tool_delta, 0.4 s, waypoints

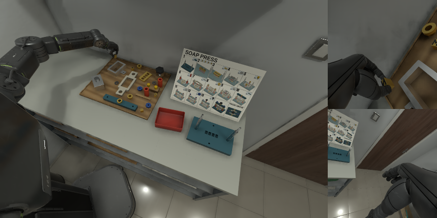R 93 208 -133, 0 100 0, 89 0 45, 81, tips 13 -10 103, 18 89 104, 3 89 105, -11 90 102, -24 88 86. L -308 665 867, -14 99 10, -56 0 -83, 4, tips 13 -29 104, 13 -54 105, 5 -38 53, -9 -36 47, -18 -35 43. Base. Camera 753, 3 83 55, 100 -4 0

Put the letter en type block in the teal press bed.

R499503501500500500500 L502499500500500500496t501485495i502513495m500500500r500500500l500500500 B570420505
